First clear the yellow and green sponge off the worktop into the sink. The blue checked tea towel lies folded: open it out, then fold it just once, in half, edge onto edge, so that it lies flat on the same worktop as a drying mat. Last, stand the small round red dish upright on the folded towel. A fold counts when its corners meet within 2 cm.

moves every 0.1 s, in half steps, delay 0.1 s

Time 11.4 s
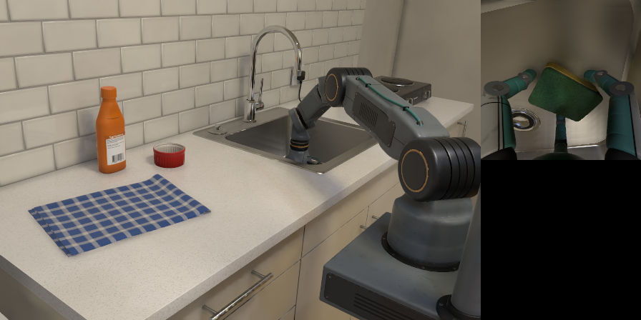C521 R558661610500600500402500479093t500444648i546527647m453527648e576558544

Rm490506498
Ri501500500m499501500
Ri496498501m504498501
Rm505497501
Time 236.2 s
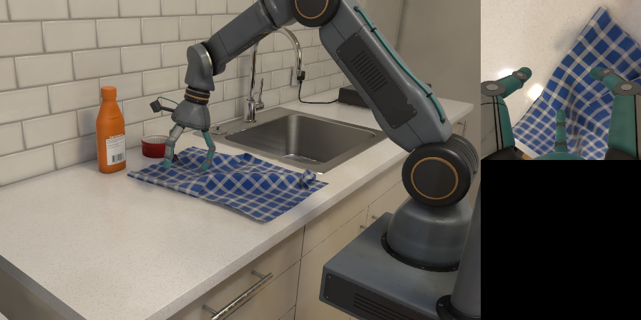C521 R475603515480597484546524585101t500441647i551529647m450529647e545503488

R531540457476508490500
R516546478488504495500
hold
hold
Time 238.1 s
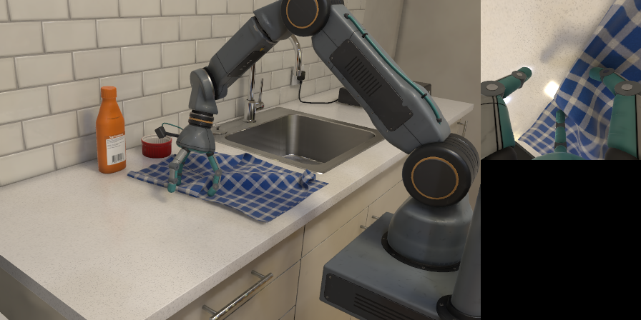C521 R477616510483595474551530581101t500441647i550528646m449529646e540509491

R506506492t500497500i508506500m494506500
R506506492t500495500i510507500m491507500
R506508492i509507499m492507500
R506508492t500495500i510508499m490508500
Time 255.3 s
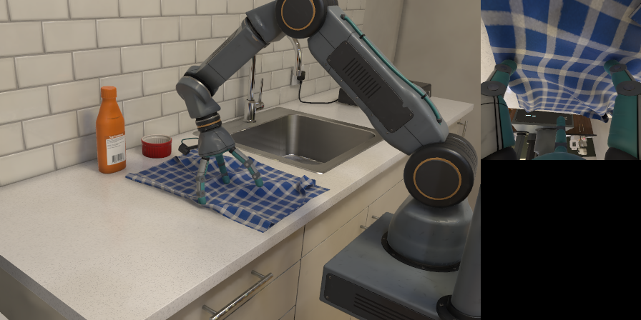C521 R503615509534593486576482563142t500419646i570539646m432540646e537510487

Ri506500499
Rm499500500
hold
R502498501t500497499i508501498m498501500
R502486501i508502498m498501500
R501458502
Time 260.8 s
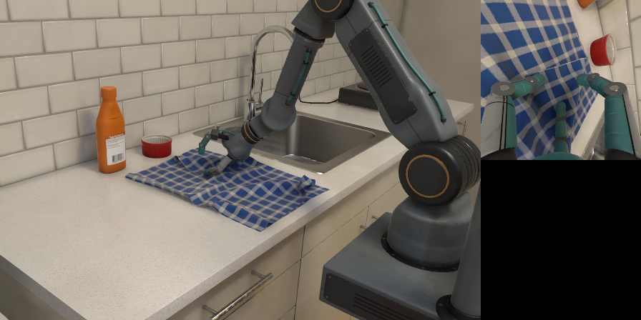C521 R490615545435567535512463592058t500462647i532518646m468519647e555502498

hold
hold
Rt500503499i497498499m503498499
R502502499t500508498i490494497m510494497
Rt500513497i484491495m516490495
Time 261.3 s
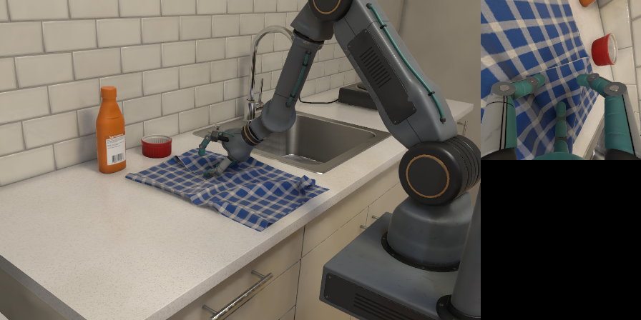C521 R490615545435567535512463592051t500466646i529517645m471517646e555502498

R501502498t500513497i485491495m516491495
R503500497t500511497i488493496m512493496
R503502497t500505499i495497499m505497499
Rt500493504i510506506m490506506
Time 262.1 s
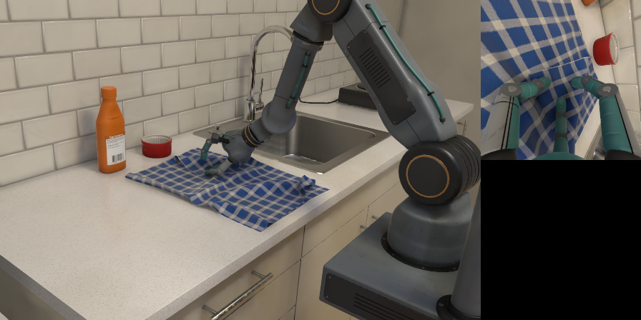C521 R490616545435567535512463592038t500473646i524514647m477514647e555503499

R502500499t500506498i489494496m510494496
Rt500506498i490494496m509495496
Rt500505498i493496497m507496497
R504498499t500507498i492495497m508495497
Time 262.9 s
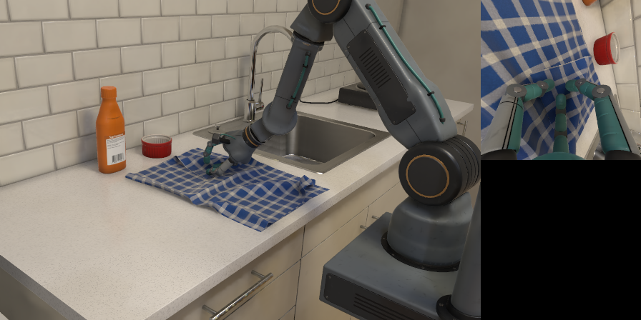C521 R491617545435567535512463592021t500479646i515509645m485509645e555503499

hold
Ri501501500m499500500
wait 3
R500496500t500497500i502501500m498501500
R500492500t500494500i504502500m496503500
R500490500t500493500
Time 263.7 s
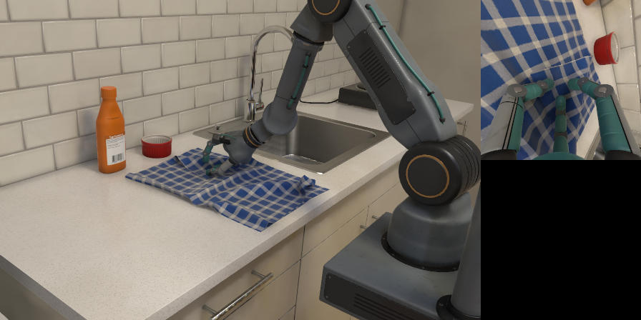C521 R491617545435567535512463592027t500479647i519511646m481510646e555503499

R498492501t500492500i505503500m495503500
R498494501t500496500
R499496502t500496500i505503500m495503500
R499496502t500498500
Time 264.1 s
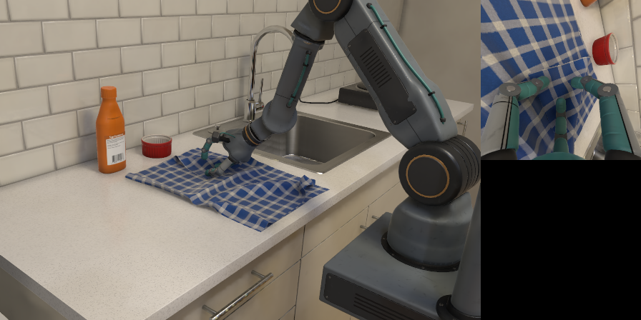C521 R490616545435567535512463592040t500470647i524514646m476514646e555502498

R499496502t500496500i505503500m495503500
R498496501
R498494501t500495500i505503500m495503500
hold
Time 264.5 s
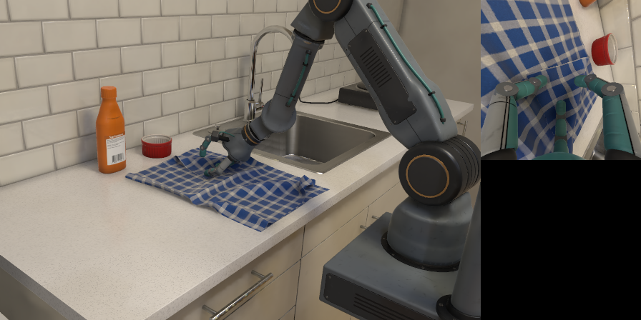C521 R490615545435567535512463592052t500466647i529517646m471517646e555502498

hold
R500496500
hold
hold
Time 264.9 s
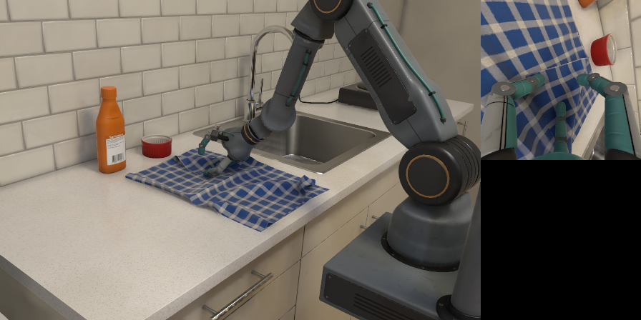C521 R490615545435567535512463592058t500463647i532519646m468519646e555502498

hold
R500502500
R500506500
R502510499
R502508501
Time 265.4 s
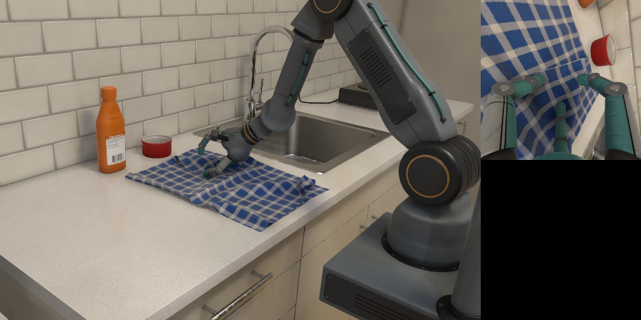C521 R489615545435567535512463592058t500463647i532519646m468519646e555502498

R502506501
hold
R500504500500500500500
Rt500498501
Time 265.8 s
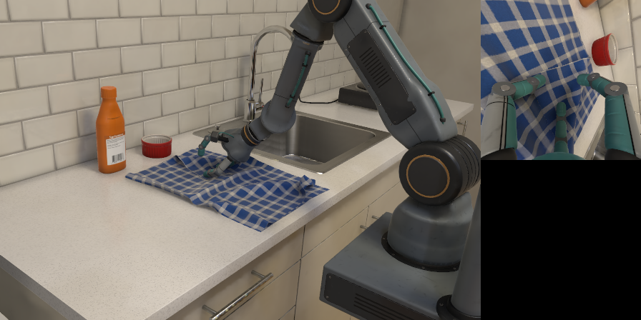C521 R489616545434567535512463592057t500465646i532519646m468519646e555503499

Rt500497501m499499501
hold
R502504501t500501500i497498500m503497500
Rt500507498i490494497m509494497
R502506501t500512497i484491495m515490495
R502504499t500513496i484491494m515490494
R502502499t500511498i488493496m512493496
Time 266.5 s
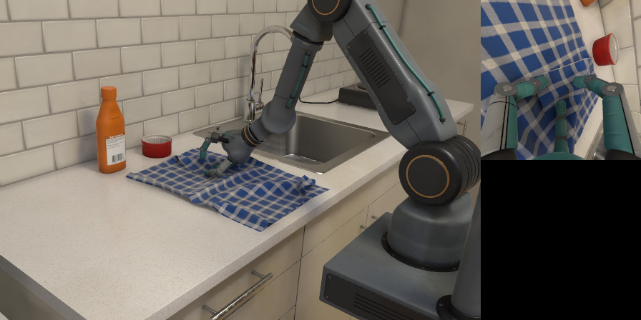C521 R490617545435567535512463592034t500474644i521512643m479512643e554503499

R504500499i494497499m506497499
R504500499t500492505i510506506m491506506
R504500499t500490504
hold
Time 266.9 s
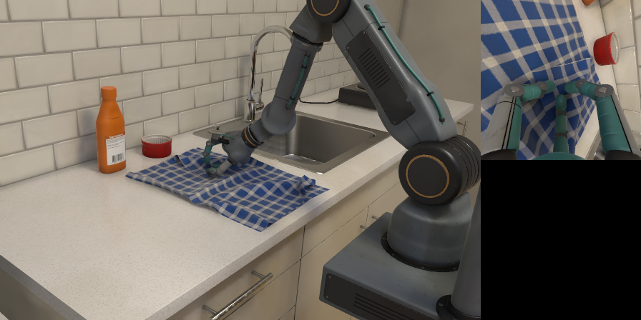C521 R490617545435567535512463592021t500480644i515509642m485509643e554503499

Ri504502501m496502501
Rt500495501m496501500
Rt500494502
R500498500t500494502m495502501
Rt500493502
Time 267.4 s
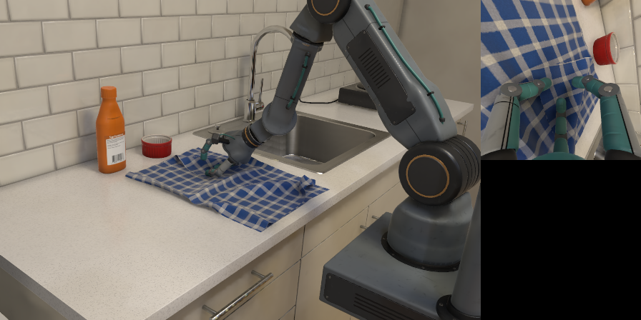C521 R490617545434567535512463592038t500474645i525514646m477514646e554503499

Rt500493502
Rm496501501
Rt500494502
R502502499
R501506498t500494502
R503508497t500499501i499499500m500500501
Rt500505498i492495497m507496497
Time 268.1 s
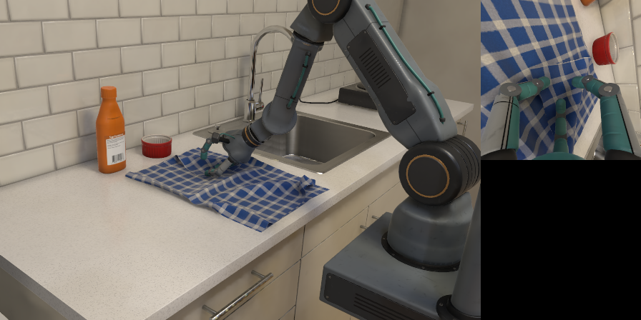C521 R490616545434567535512463592040t500473646i525514646m475515646e555503499

R503508497t500510496i486492494m514492494
Rt500511496i485491493m515490493
Rt500507498i491495496m509494496
Rt500502500i498499500m502498500
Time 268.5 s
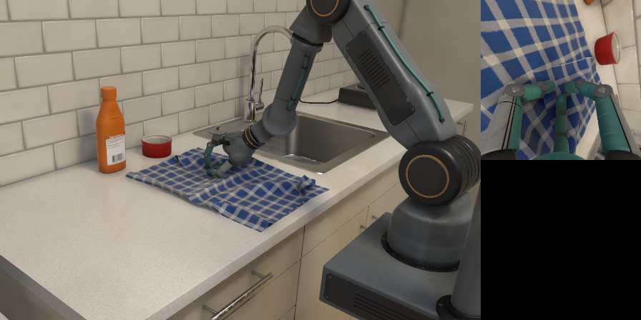C521 R490618545435567535512463592010t500484642i510506640m490506640e554504499

Rt500499502i502502503m497501503
Rt500498502i504502503m496502503
R502498499t500495504i508505505m492505505
R504500499t500497502i503502503m497502503
Rt500501500i497498500m504498500
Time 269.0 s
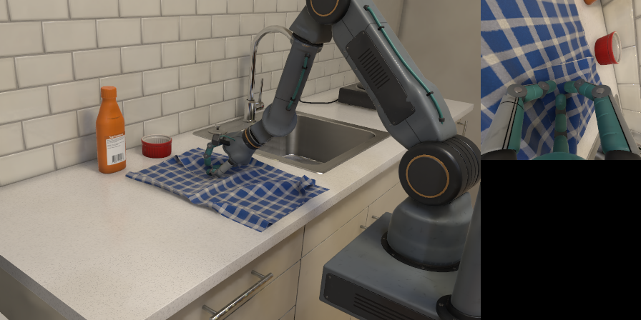C521 R490617545435567535512463592020t500482645i515509645m484509645e554503499

Rt500502499i494496498m506497498
R502502499t500501500i496498499m503498499
Rt500499501i500500501m500500501
Ri502501501m498501501
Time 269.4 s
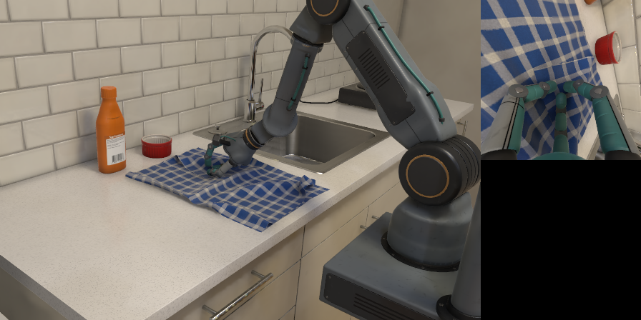C521 R491618545435567535512463592013t500484645i512507645m488507645e554504500

Ri502501501m498501501
Rm498501501
Rt500498502i501501501
Rt500497502i501501501m498501501
R500498500
R496492501t500498501
R492488502
R492488502t500496501i502501500m497501501
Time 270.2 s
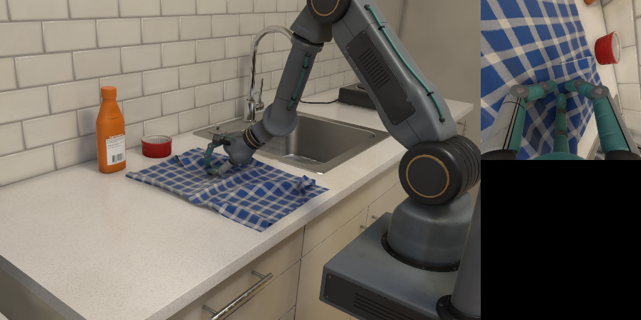C521 R491617545435567535512463592017t500483646i514508646m486508646e554503499

Rt500493501i507504501m493504501
R498494501t500492501i509505501m492505501
R499494502t500493500i508504500m493504500
R499494502t500494500i506503500m494503500
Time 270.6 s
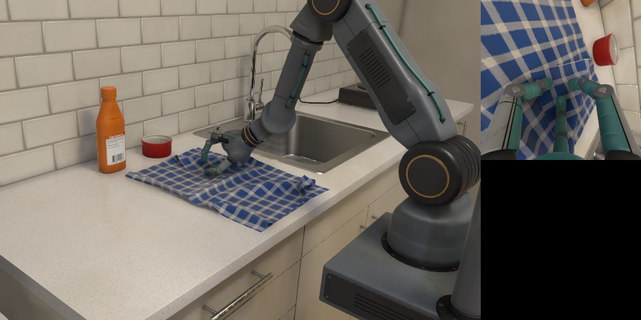C521 R490616545435567535512463592032t500476647i520512647m480512647e555503499

R499494502t500494500i506503500m494503500
Rt500495500m495503500
R498496501t500494500i505503500m495503500
R498496501
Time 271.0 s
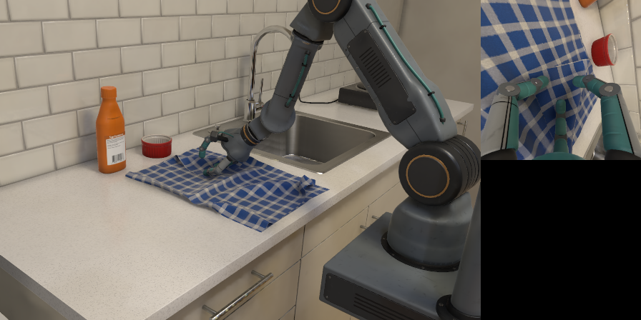C521 R489615545435567535512463592046t500469647i527515647m473515647e555503498

R498494501t500495500i505503500m495503500
hold
R498496501t500497500i503502500m497502500
hold
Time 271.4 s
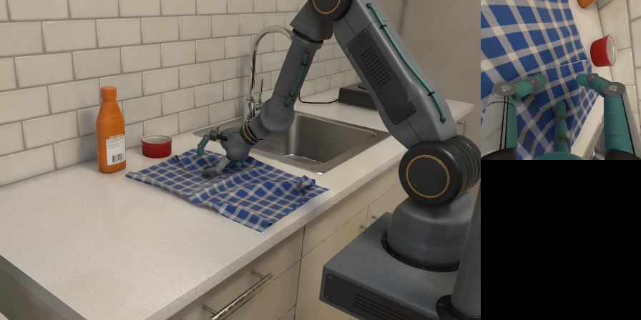C521 R489615545435567535512463592057t500463647i532518647m468518647e555502498

hold
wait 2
R502504501
R502510501
R502512499
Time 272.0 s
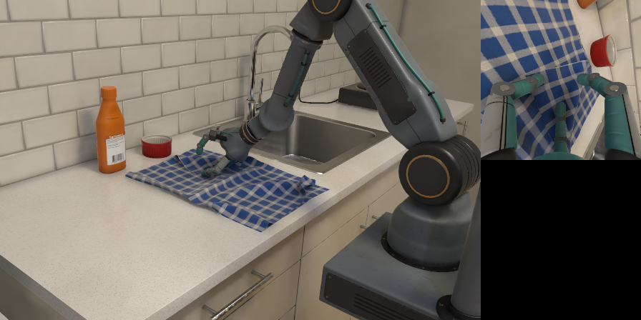C521 R489615546435567535512463592059t500462647i533519647m467519647e555502498

R502512499
Rm499500500
hold
Rt500496501
Rm497498501
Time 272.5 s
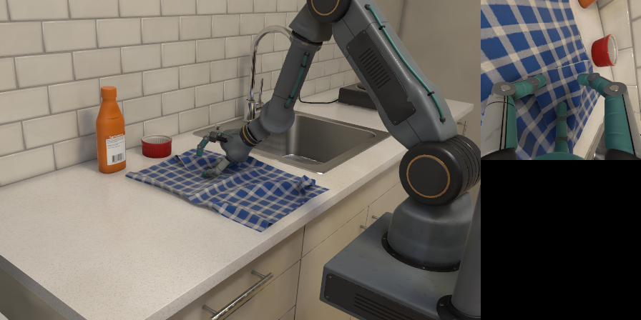C521 R489616545434567535512463592057t500465646i533519647m469520646e554503499

Rt500495501
Rt500497501i498499500m499497501
R500510500t500501500i495497499m502496499
R502512499t500506499i491495497m507494498
R502514499t500510498i486492496m512491496
Rt500511497i484491494m514490495
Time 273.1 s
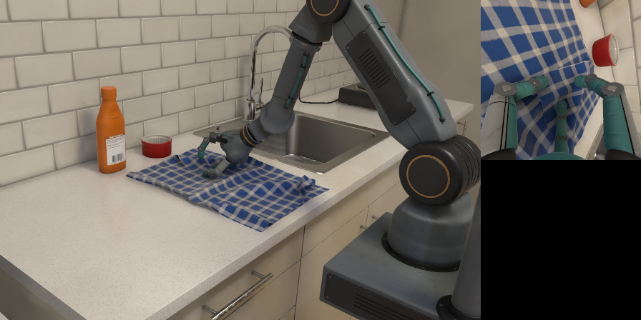C521 R489617545434567535512463592040t500472644i524514644m476515645e554504499

R502508501t500509498i488493496m512492496
Rt500504500i494497499m506496499
R504502499t500500502i501501502m500500502
Rt500498503i504502503m496501503
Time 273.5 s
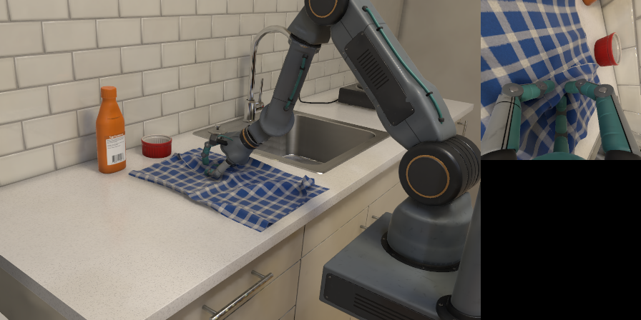C521 R489618545434567535512463592018t500481642i513508641m486509642e553504500

R502502499t500497503i504502503m496502503
Rt500497502m497501502
Rt500496502i502501502m497501502
Rt500493502i505503501m495502501
R502504499t500491503i507504502m492503502
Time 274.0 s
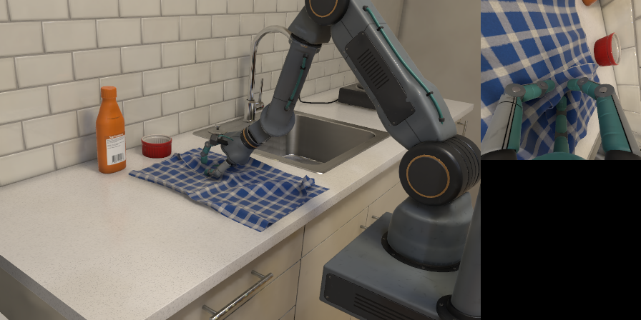C521 R489618545434567535512463592024t500481644i518510645m483511645e554504500

Rt500490503m492504502
Rt500489503m491503502
Rt500488503i502501500m491503502
Rt500488503m491502502
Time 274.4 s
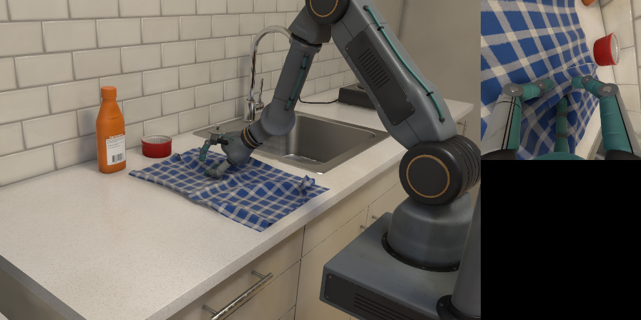C521 R489617545434566536512463592035t500477645i525514647m479514645e554504499

Rt500491503i499499500m494500502
Rt500499501i495497498m501497500
R502508499t500504500i490494497m507494498
Rt500508498i485492494m512491495
R502506499t500509497i486492494m513490494
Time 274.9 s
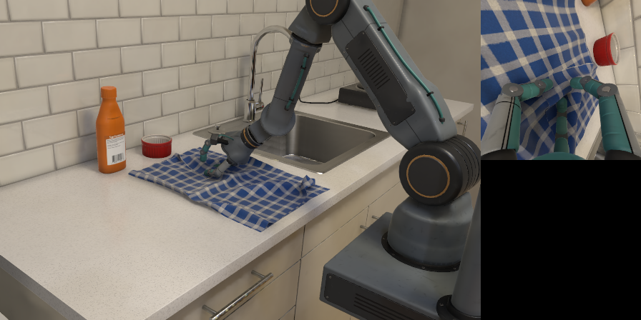C521 R489617545434567535512463592030t500478644i520512645m481513645e554504499

R504504499t500508498i489494495m511492495
R504502499i494496498
Rt500503500i497499500m504497499
Rt500500501i500501502m502499501
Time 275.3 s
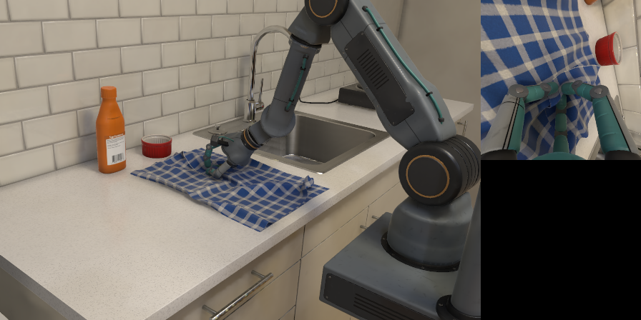C521 R490618545435567535512463592007t500487643i509504642m490506642e554504500

Rt500498501i502502502m500500501
Rt500498502i503502503m498501502
Rt500497502i503503502
Ri503503502m497501502
R500502500t500497502i502502501
Ri502501501
hold
Rm497500501
Rt500496502i501500501
R500500500i502501501m496501501
R500496500t500493502i504502501m495502502
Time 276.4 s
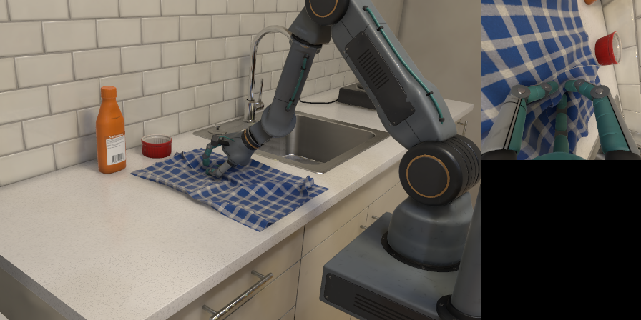C521 R490618545434567535512463592014t500486644i514508646m488508645e554504500

R500494500t500492502i505503501m494503502
R500492500t500492502m494502502
R502490499t500493502m495502501
R505490496t500494502m495501501
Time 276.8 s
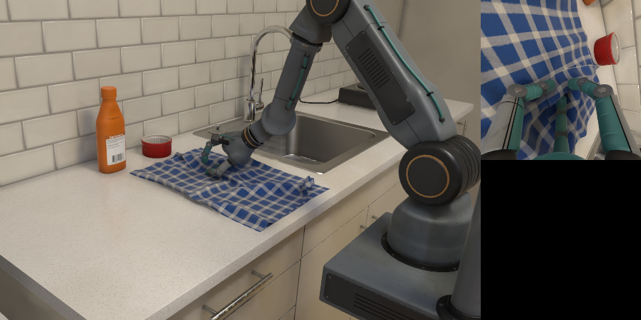C521 R490617545435567535512463592025t500480646i519511647m483511646e554504499

R507488496t500495501m497501500
R509486495m499500500
R509488495t500501500m501500500
hold
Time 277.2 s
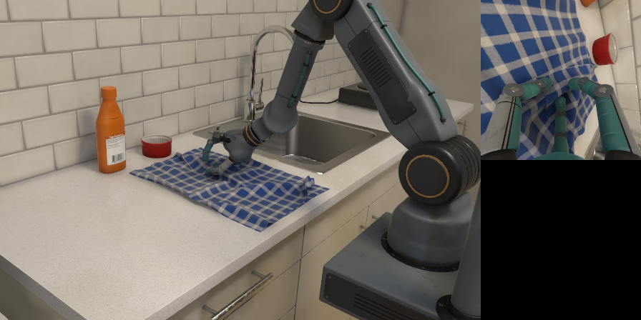C521 R491615544435567535512463592031t500475647i519511647m479512647e556502498

hold
R500498500t500501500
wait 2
R497484497499496496500t500499500i501501500m499500500
R496472493500490492500
R492472488497480484500
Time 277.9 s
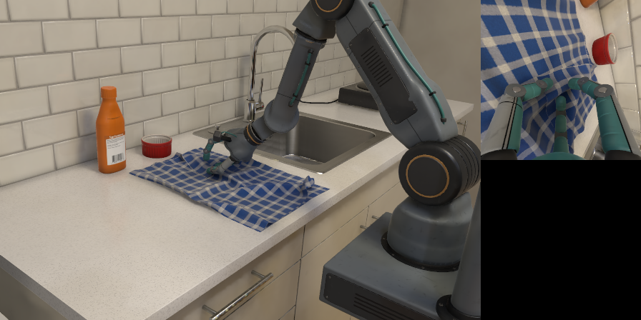C521 R491614544435568534510463592030t500477647i520512647m480512647e557500497

R492484486496472478500
R488494487494468475500
R488500487496468472500
R490502486496468472500
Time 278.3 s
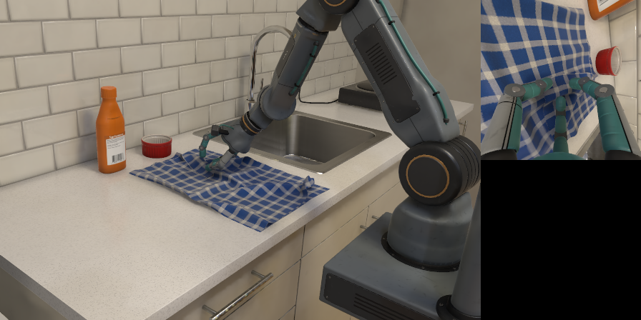C521 R489611541438575524494465593031t500476647i520512647m479512647e558498495

R489502484496470474500
R489502484496468474500
R487502485496468472500
R489502484495466470500
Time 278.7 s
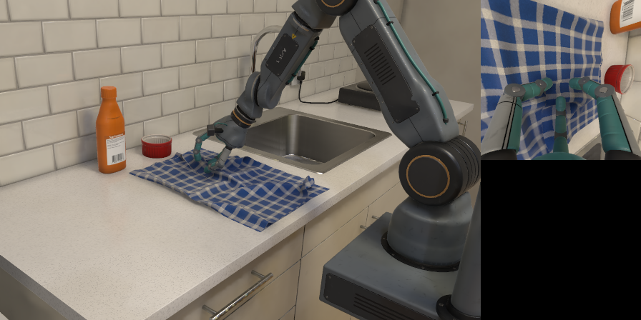C521 R487612538447584512472469591031t500476647i520512647m479512647e557499495

R489504484497468470500
R494504487497474476500
hold
hold
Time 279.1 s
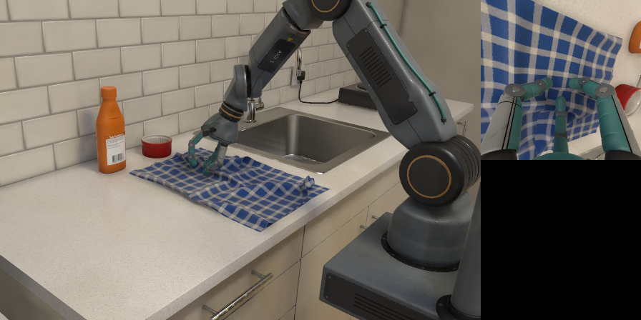C521 R485613536460592501451478584031t500476647i520512647m479512647e553502495

hold
hold
R500512500
R501524502
